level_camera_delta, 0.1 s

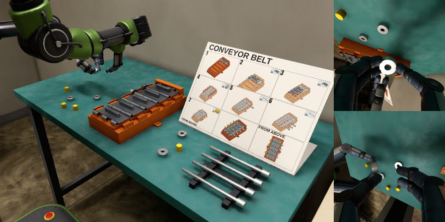R -242 390 1051, -42 88 23, 74 48 -47, 26, tips 0 -22 145, 12 21 146, -12 21 146. L -301 420 1091, 59 70 -41, 43 16 89, 23, tips 0 20 144, 12 -20 146, -12 -21 146. Base. Camera 1379, 0 50 87, 100 0 0

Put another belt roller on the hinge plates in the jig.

R475503515509496514501t500500500i500501500m500500500 L505497494498500497485t500488496i500509498m500510496 B500500500
